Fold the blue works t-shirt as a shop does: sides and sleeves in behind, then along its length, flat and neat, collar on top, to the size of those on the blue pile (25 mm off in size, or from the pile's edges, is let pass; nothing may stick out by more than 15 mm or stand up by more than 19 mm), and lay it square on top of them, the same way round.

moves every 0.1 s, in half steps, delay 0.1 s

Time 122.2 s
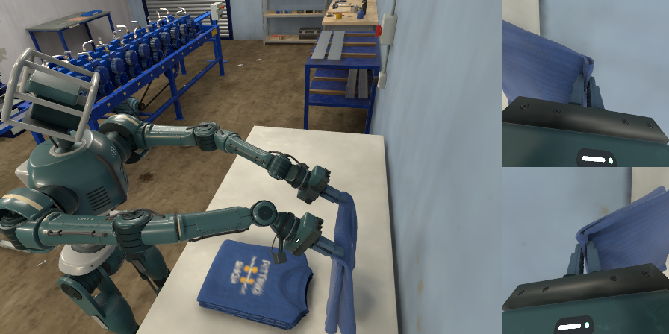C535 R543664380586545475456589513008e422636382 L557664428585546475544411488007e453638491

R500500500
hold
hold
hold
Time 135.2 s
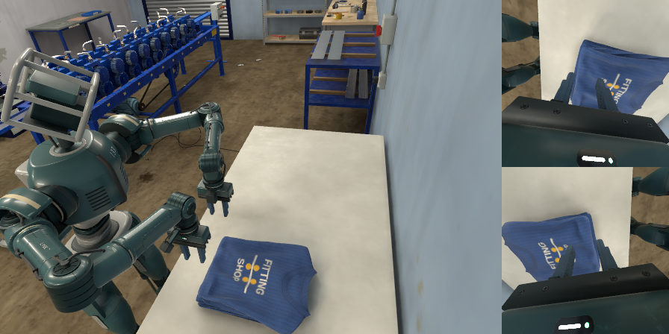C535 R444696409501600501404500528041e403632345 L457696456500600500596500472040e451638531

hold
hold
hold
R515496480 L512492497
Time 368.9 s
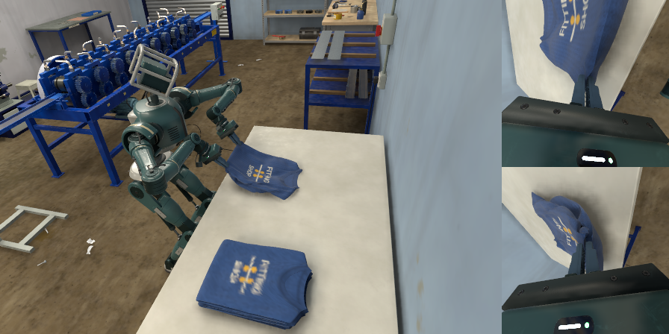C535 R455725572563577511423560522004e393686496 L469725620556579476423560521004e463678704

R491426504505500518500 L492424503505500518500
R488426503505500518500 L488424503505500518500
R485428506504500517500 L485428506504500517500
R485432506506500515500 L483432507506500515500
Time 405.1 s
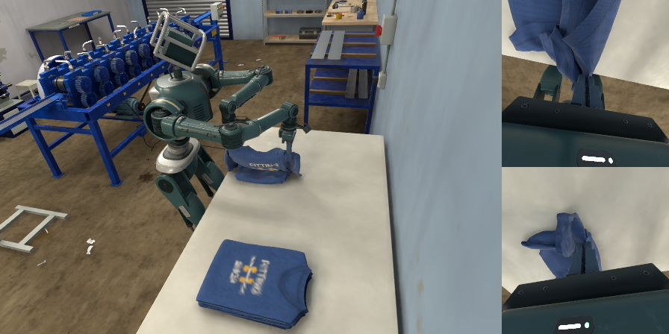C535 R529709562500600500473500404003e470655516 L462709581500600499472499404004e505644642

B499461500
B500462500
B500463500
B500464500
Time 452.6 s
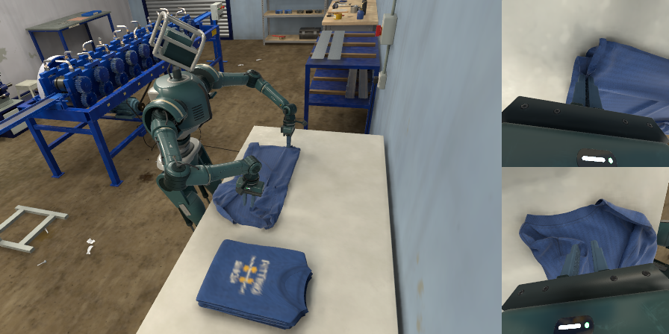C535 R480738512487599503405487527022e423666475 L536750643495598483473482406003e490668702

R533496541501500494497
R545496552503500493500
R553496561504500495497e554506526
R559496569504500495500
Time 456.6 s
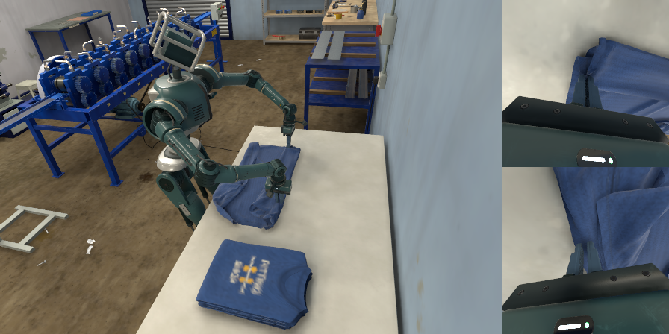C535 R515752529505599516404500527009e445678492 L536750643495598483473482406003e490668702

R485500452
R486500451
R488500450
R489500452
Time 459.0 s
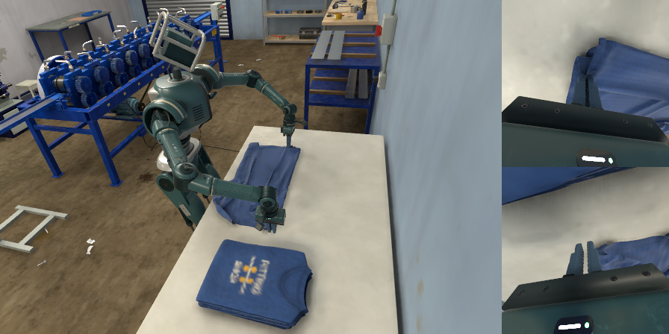C535 R504745479505599516404500527009e429671479 L536750643495598483473482406003e490668702

hold
hold
R483492511498500501505
R466480525494500502506
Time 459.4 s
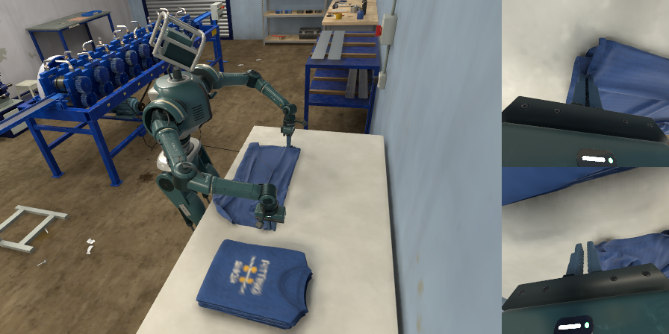C535 R504742478505599516404500527009e429670478 L536750643495598483473482406003e490668702

R452474533494500502500
R448472538494500502504
R443474541493500505500
R443478544493500505503e458474485
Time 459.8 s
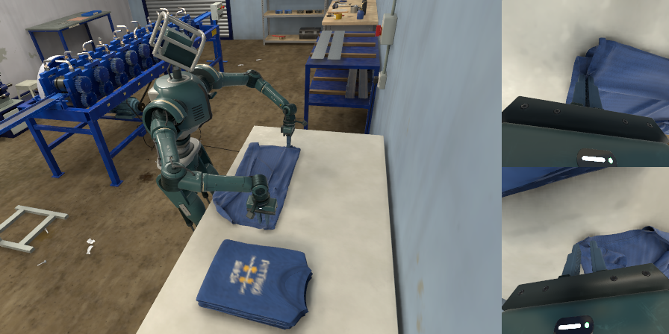C535 R495737485504599512404501527019e419666474 L536750643495598482473482406003e490668702

R441486548494500502500e461480488
R440494550494498502503
R440500550495496503500
R440500550496496505500
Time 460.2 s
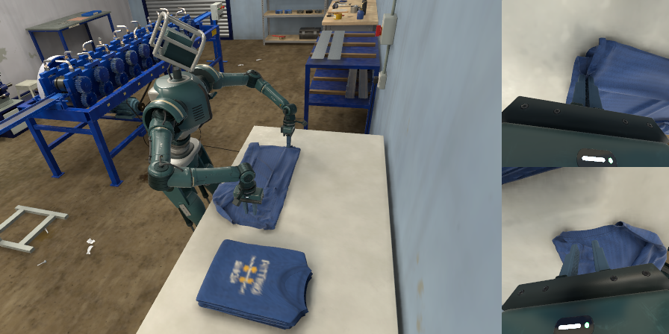C535 R482734496503600506403501526025e410662471 L536750643495598483473482406003e490668702

R441500552497494507500
R446502552496492508504
R451502548496490508500
R452500547497488507500
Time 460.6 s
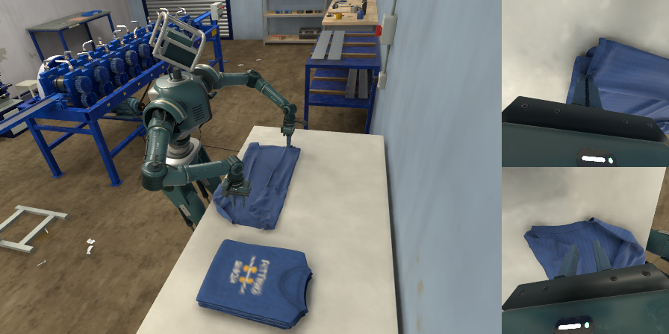C535 R469734507498600503402498522029e405662471 L536750643495598483473482406003e490668702

R457500544499488506500
R462500540499490506500
R469500533499490506500
R476500529499492506500
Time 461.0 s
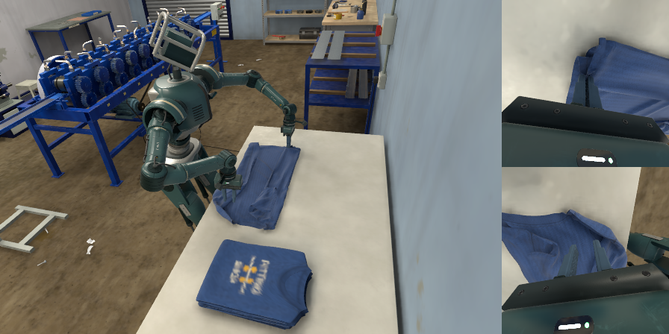C535 R459734516494600501401494514029e405663471 L536750643495598483473482406003e490668702

R485500517501496504500
R496500505501498502500
hold
hold
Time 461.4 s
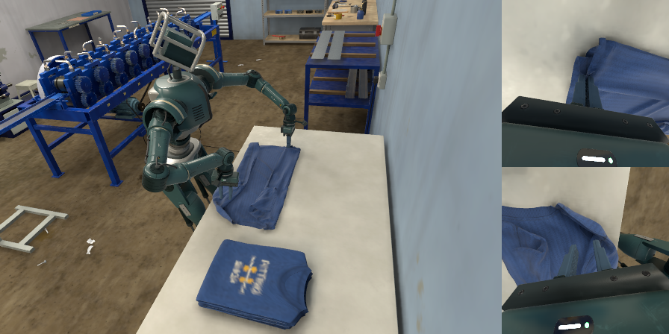C535 R456734520491600500401491510029e406663471 L536750643495598483473482406003e490668702

R498500504500508500503 L500500500499500498517
R497500509500514500500
R496502512500518500500 L500500500500500500500
R496502512500522500500 L500498500
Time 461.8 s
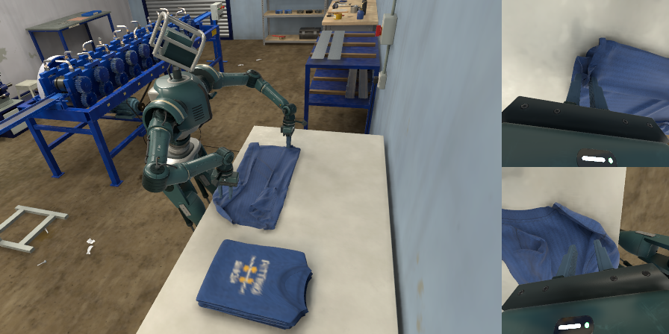C535 R455734522491600501402491516032e406664471 L536750643496598482472482406019e490668703

R495500513499524498500 L501480497
R494500516499524498504 L501464494
R494500516499526498500 L503462491
R494502516500528500500e504498499 L505470482500500500495
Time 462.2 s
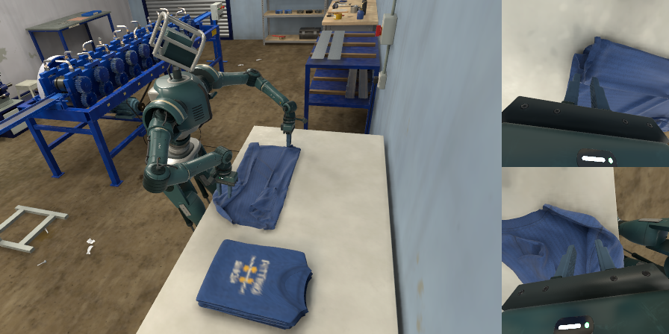C535 R454734525492600502406492534036e406665471 L536745643496598482472482406020e490667703

R494502516500530500500 L511484463
R494500519499532498500 L517498447500500500493
R494502519499532498500 L520508440
R494502519499532498503 L521512445
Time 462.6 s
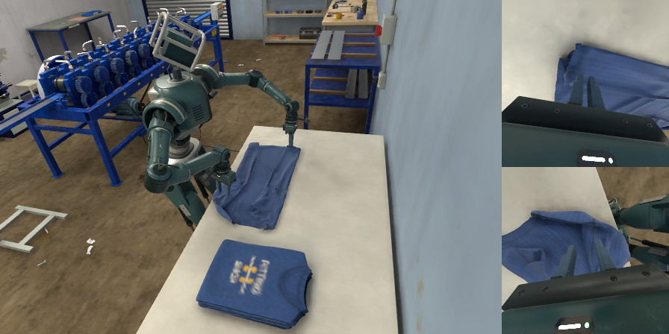C535 R453734529494600503417493555036e407665471 L539742634495598482472482406009e493666698

R492502520499534498500 L519522463
R494502519499534498500 L516530484
R494502519499534498500 L509536496
R492502520499536498500 L507536500
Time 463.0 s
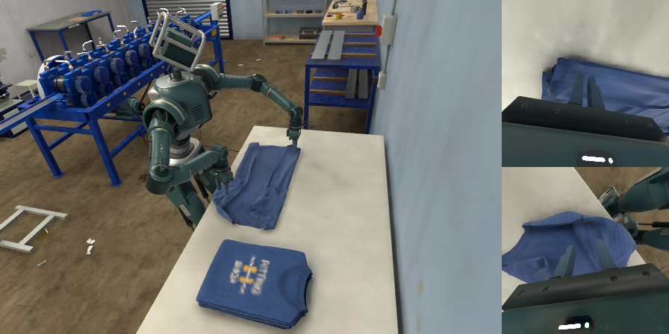C535 R451735533496600504434494575039e408667472 L543748627495598482472482406009e497670689

R492504520499536498500 L507524510
R494504519499534498500 L508508519
R492504517499534498500 L510502525
R492504517497534499500 L509502528
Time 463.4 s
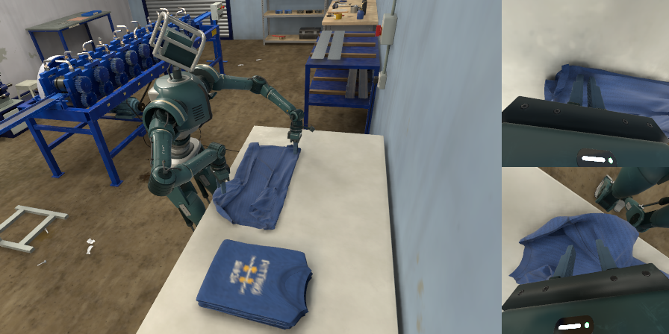C535 R450735537498600504456496590039e410669473 L544752630495598482472482406009e497672688

R494504519497534499500 L510502529
R494506519499534498500 L511502534
R494508516499532498500 L511502534
R494508516498532501500 L511502534
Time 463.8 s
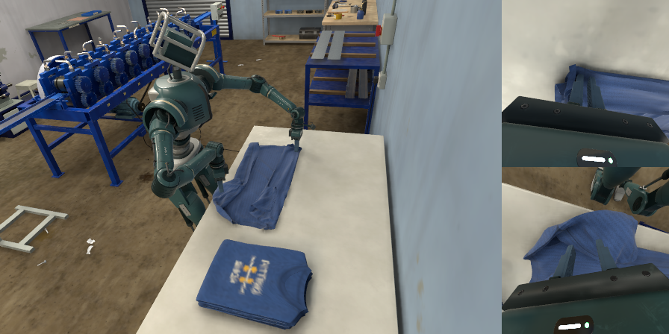C535 R448737541500600503481497598039e412673474 L547752637495598482473482406009e496672691

R494506516498530501500e514512507 L511502534
R493506514497528499500e514510507 L511500534
R495508513497526499500 L511500534
R493508512498526501500 L511502534
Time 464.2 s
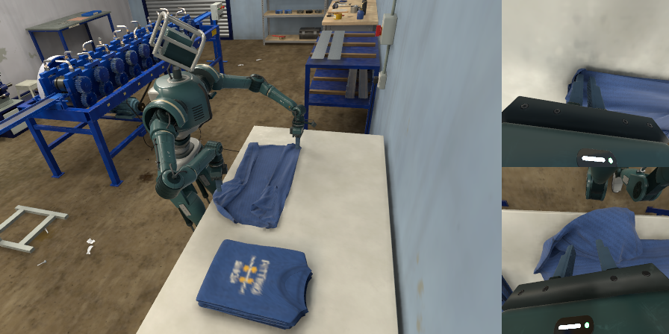C535 R447738545500600501504499600039e414676476 L549752644495598482472481406009e494672693

R496506512497524499500 L510500532500500500497
R497506509497520499500 L509498530500500500495
R497506509500518500500 L507494532503500501505
R497506507500516500500 L503484532503500501514
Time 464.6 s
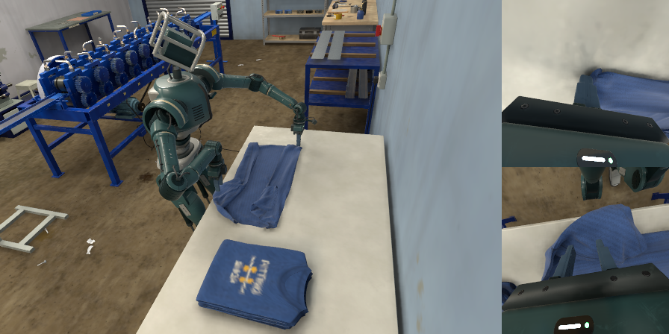C535 R446740547500600500521500598039e416680478 L551752651495598482473482406000e493671696

R498502504498510501500 L492464534503500498500
L478448532505500497511e482464544
L465450524506500498500e479464543
L452456515504500499504e473470545
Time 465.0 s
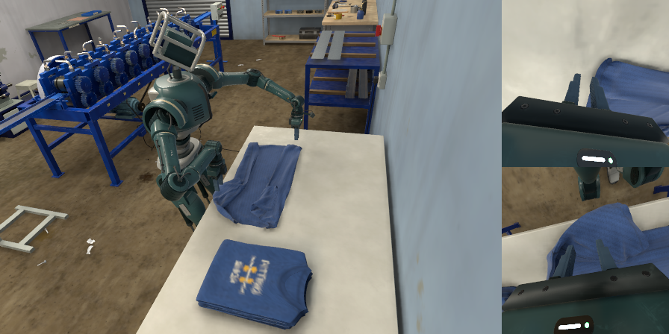C535 R445740548500600499527501596039e417681479 L548744658497599486472485405019e490667702

L436462512504500499500
L423466511504500499505
L415472507506500501500
L414478505506500501504
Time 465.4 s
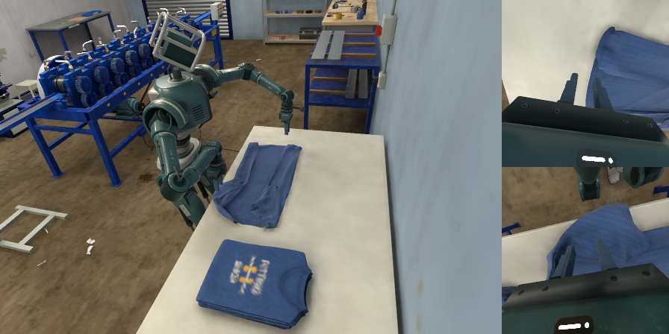C535 R445740548500600499527501596039e417681478 L533736661498599489472489405028e482660713

L420486504504500499500
L426494502504500499504
L431500498504500499500
L435502496504500499504
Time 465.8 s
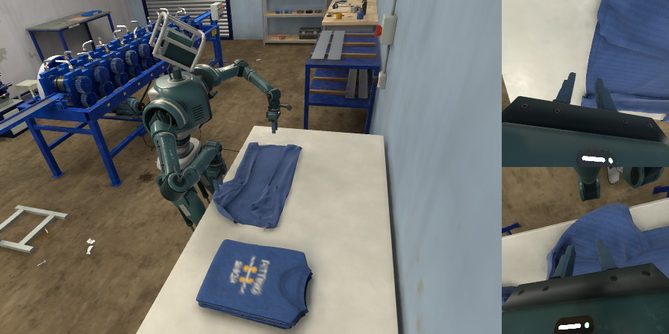C535 R445740548500600499527501596039e417681478 L516733661499600493472493404036e473658721

L438502494506500501500
L441502492503500501503
L446504491503500501500
L450504490503500501500
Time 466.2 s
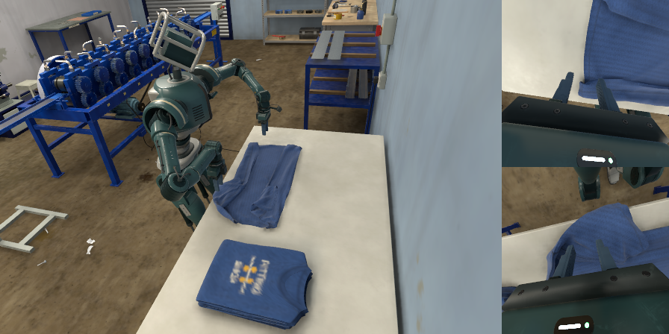C535 R445740548500600499527501596039e417681478 L502734660500600496472496404043e468657724

L456504489504500499500
L462504490
L477502494
L494502499500500500503
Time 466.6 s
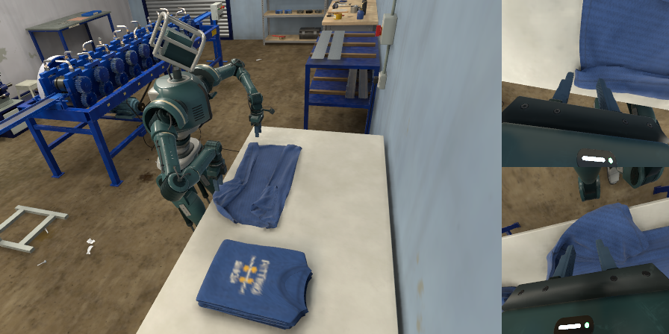C535 R445740548500600499527501596039e417681478 L493734657500600499472499404043e467658725

hold
L500500500
hold
hold
hold
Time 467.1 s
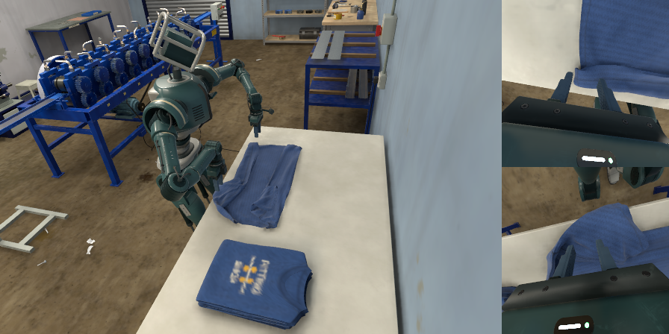C535 R445740548500600499527501596039e417681478 L493734657500600499472499404046e467658725

R498508504 L496510505500500500497
R497518507 L489522512500500500496
R497524509 L487530516
R497526509 L487534516
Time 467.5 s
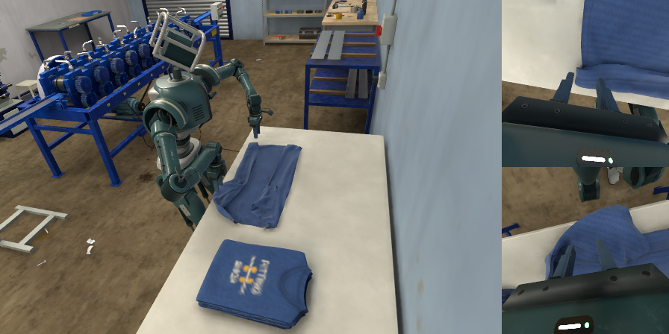C535 R445743549500600499527501596039e417683479 L491738659500600499472499404042e466658725

R499528506 L489538512
R498528504 L493540507
R499530503 L496540505e512506492
R501528502 L498540504
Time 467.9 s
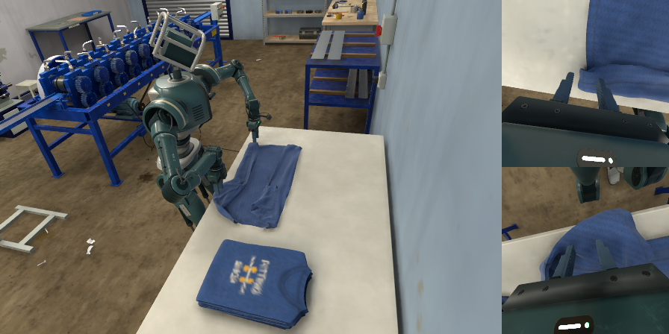C535 R444749550500600499527501596039e417686481 L489746661500600499472499404042e465659726

R500524500 L500534500
R500520500 L497528499
L500516500
R500502500
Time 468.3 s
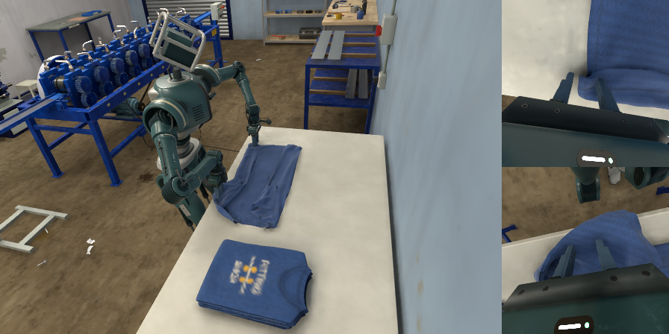C535 R444754550500600499527501596039e417688482 L489753662500600499472499404042e468661724

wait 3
R500502500 L500502500
R500504500500500500493 L500504500500500500494
hold
hold
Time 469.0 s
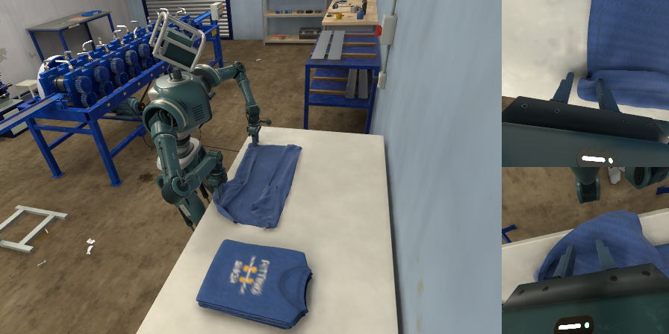C535 R444754550500600499527501596035e416688482 L489753662500600499472499404041e468662724

hold
R501500502500500500495 L501502502501500502494
hold
L501502502502500499500
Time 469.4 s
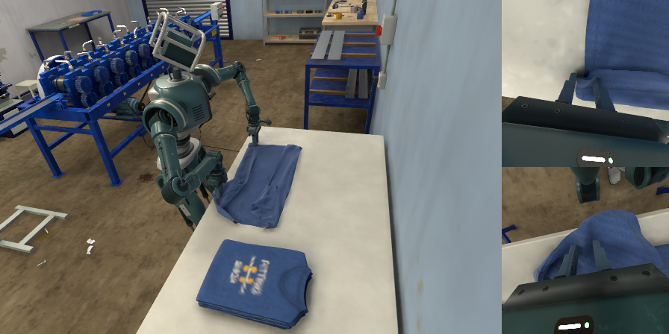C535 R444754550500600499527501596027e416688482 L489753661500600498472498404030e468662724

hold
hold
hold
R500500500500500500494 L500502500500500500490
L498502501500500500490
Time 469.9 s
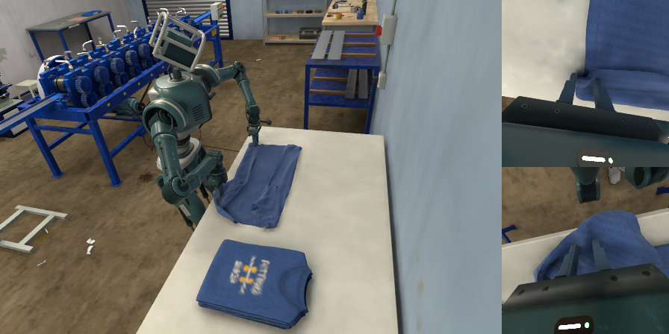C535 R445754550500600499527501596027e417688482 L489753661500600499472499404030e468662724

hold
L501502502501500502503
R500500500500500500494 L501502502501500502496
hold
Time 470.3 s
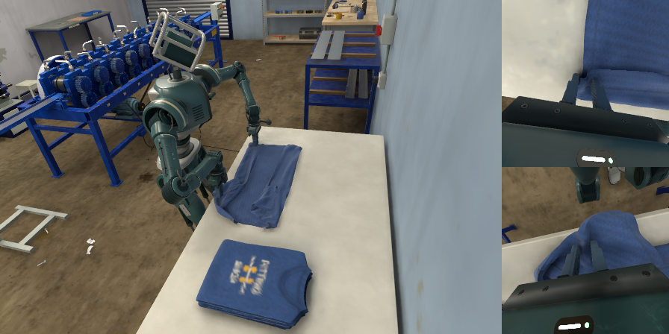C535 R444754550500600499527501596021e417688482 L489753662500600499472499404024e468662724

hold
hold
R500500500500500500495 L498502501502500499493
hold
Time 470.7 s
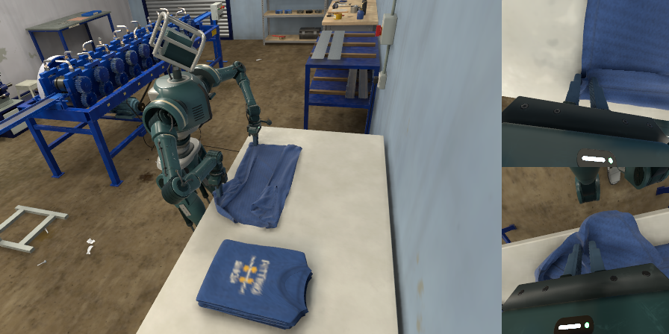C535 R444754550500600499527501596015e416688482 L489753661500600499472499404017e468662724

L501502502500500500500
hold
hold
hold
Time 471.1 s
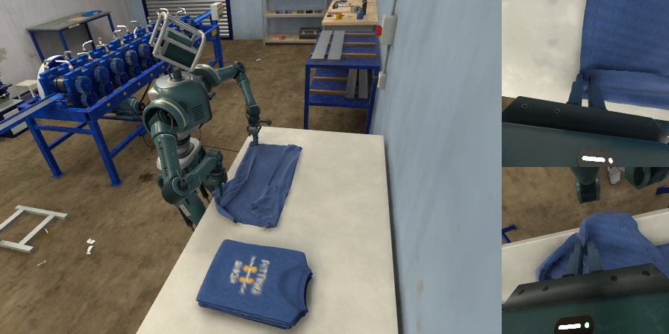C535 R444754550500600499527501596010e416688482 L489753661500600499472499404011e468662724

R500502500500500500496 L498502501500500500496
hold
hold
R500500500500500500503
R500500500500500500495
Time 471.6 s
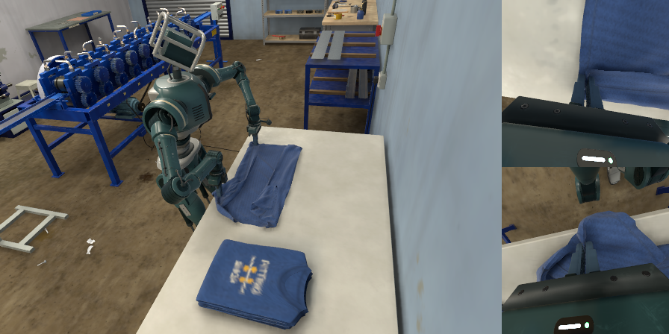C535 R444754550500600499527501596005e416688482 L489753661500600498472498404006e468662724

hold
hold
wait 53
R502494499501500504500 L501498502
R501484497503500508500 L499494503
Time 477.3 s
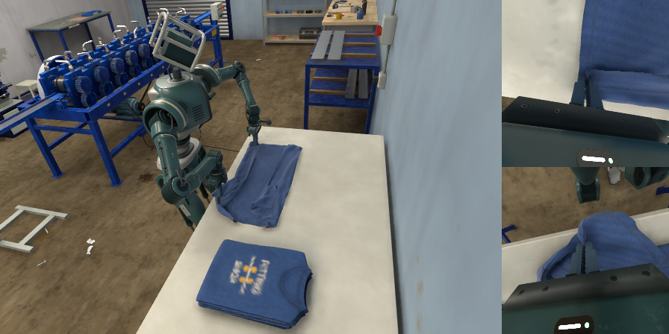C535 R444754550500600499527501596004e416688482 L489753661500600498472498404006e468662724

R501476497503500512500 L498490501
R499472496505500514500 L500488500502500499495
R501468494503500512500 L500486500
R503464493503500512500 L500484500
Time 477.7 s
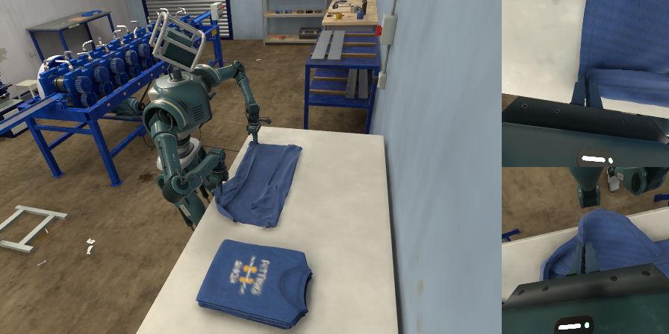C535 R445750550492600502527500596004e418686481 L489751662500600499472499404004e467661724

R504460492502500511500e512476492 L500482500
R503458491502500511500 L500482500
R505456489 L501484502
R508452487501500504500 L503484501
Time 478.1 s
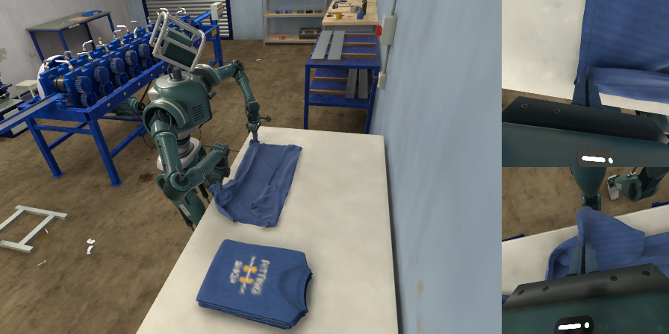C535 R445741548484599504527500596004e420681479 L489747662501600499472499404003e466659725

R512452485501500504500 L503484498
R513454484501500504500 L505484497
R515456483 L505486497
R516458484501500502500 L505488497
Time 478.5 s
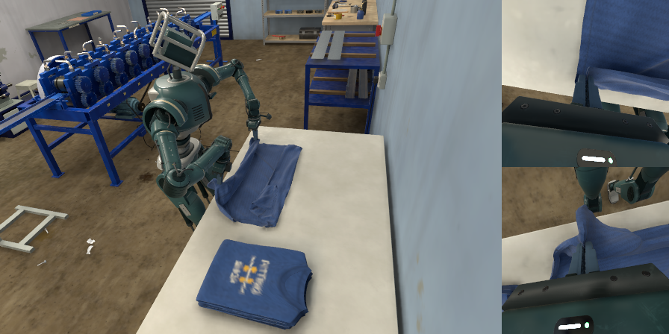C535 R448730545481598505526501596004e420676477 L490744661500600499472499404003e465658726

R516462484 L505490497
R513470487 L503490498
R507484493 L502494499
hold
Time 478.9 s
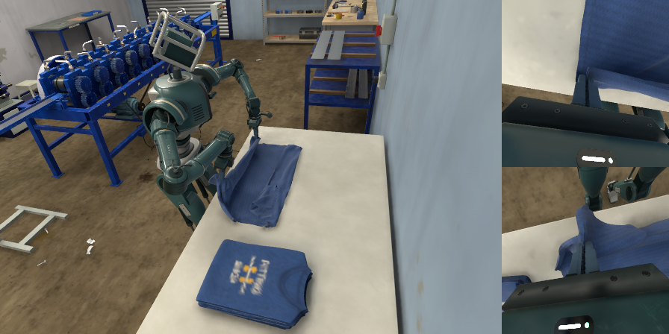C535 R451722541480598505526500596004e420672476 L491741661500600499472499404003e465658726

hold
R500500500
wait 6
R511502495 L506500498
R520504491 L512500497
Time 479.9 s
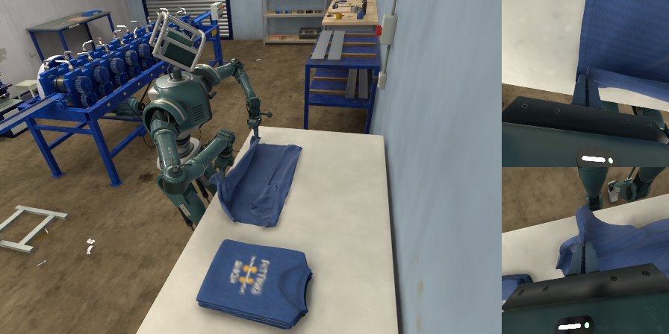C535 R451721541480598505526500596004e420671476 L491741661500600499472499404003e465658726

R528504488499500498500 L517500496
R531506486498500497500 L518500495
R533510485 L520502494
R535514484501500497500 L523502494
